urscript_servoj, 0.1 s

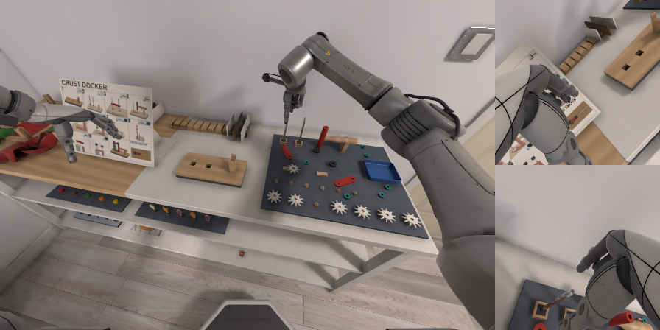R joints 77 39 -48 70 -137 92 -117, 787 -165 158, 0 0 -100, 89 -45 0, 50, tips 11 5 135, 17 95 138, 6 47 79, -11 44 70. L joints 97 110 -97 127 98 -44 9, 525 435 204, 0 0 -100, -89 45 0, 104, tips 9 10 133, 25 -112 135, 6 -113 135, -11 -113 131. Torso joints 629. Base. Head 0 46. Camera 136 2 529, 70 0 -72, 0 -100 0
servoj([1.3357, 0.6814, -0.8401, 1.2219, -2.3940, 1.6000, -2.0412]) # right
rq_move(132) # right
set_thumb([0.011, 0.005, 0.135]) # right
set_index([0.017, 0.095, 0.138]) # right
set_middle([0.006, 0.047, 0.079]) # right
set_ring([-0.011, 0.044, 0.070]) # right
servoj([1.6938, 1.9165, -1.6981, 2.2231, 1.7126, -0.7600, 0.1647]) # left
rq_move(0) # left
set_thumb([0.009, 0.010, 0.133]) # left
set_index([0.025, -0.112, 0.135]) # left
set_middle([0.006, -0.113, 0.135]) # left
set_ring([-0.011, -0.113, 0.131]) # left
set_torso([0.629])
set_base([0.000, 0.000, 0.0000])
set_head([0.0024, 0.7970])

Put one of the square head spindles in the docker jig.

servoj([1.3287, 0.6798, -0.8443, 1.2225, -2.3974, 1.5926, -2.0368]) # right
rq_move(121) # right
set_thumb([0.011, 0.004, 0.134]) # right
set_index([0.017, 0.097, 0.136]) # right
set_middle([0.006, 0.047, 0.080]) # right
set_ring([-0.011, 0.044, 0.072]) # right
set_base([0.000, 0.000, 0.0003])
set_head([0.0035, 0.7967])
